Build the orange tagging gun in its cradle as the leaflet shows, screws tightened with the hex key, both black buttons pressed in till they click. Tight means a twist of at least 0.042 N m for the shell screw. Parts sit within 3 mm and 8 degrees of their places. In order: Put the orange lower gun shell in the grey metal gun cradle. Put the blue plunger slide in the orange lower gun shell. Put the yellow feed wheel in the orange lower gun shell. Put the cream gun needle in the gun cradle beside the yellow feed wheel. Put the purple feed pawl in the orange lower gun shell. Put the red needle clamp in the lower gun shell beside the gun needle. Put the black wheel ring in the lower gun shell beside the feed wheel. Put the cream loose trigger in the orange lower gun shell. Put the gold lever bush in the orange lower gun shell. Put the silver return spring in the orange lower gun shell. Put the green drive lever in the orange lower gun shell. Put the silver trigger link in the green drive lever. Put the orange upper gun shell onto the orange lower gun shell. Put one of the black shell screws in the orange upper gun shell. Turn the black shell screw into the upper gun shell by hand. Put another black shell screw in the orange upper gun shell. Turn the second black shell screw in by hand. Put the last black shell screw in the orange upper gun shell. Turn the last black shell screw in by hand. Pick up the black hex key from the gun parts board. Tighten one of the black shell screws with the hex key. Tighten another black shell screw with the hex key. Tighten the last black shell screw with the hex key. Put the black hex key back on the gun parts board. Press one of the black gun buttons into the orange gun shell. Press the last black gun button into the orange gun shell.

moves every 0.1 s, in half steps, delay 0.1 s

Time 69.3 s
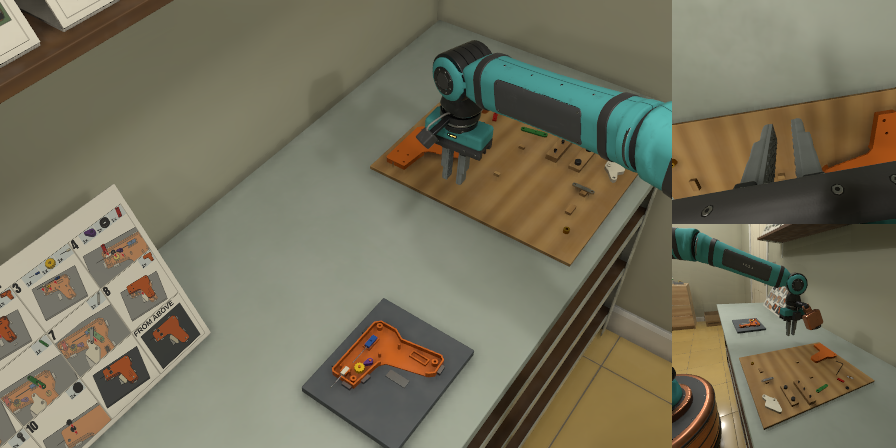C547 R551744517500600499415500553017

R570500647502480499500
R570500647502480499500
R570500647502478499500
R568500649503478500500
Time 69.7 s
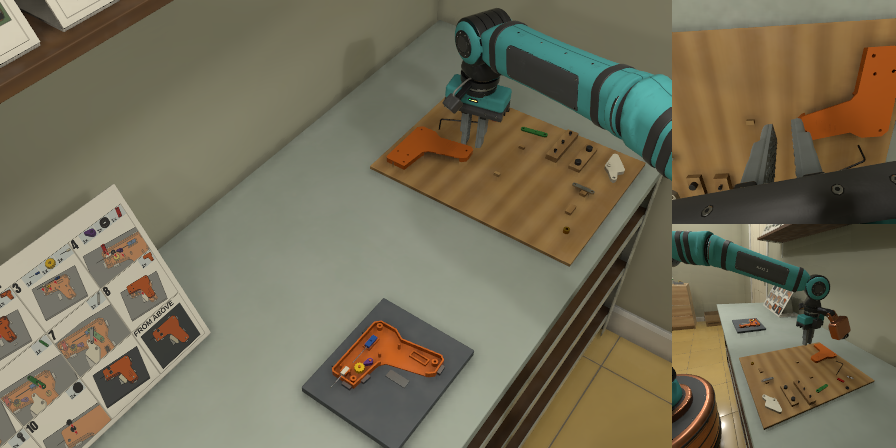C547 R562744541500600499410500543017

R567502644502478499500
R565508641502480499500
R558522623502482499500
R546540600503484500500
